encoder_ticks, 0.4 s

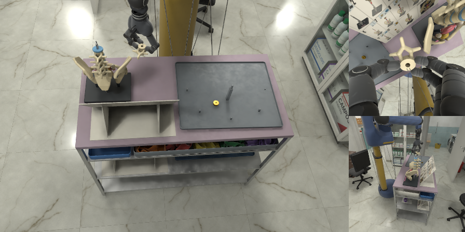R joints 79 115 -82 133 -84 4 -87, 288 -666 1202, 1 4 -100, -97 -25 -2, 26, tips 0 -26 158, 15 26 160, -15 20 160. Torso joints 948. Base. Camera 1012 -1221 2159, -34 38 -86, 67 74 6
2943,3361,1116,3557,1094,2093,1057,26,0,-26,158,15,26,160,-15,20,160,948,0,0,2048

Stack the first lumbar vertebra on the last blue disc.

2866,3457,1206,3503,1093,2153,832,12,0,-19,155,15,18,157,-15,16,158,945,0,0,2048
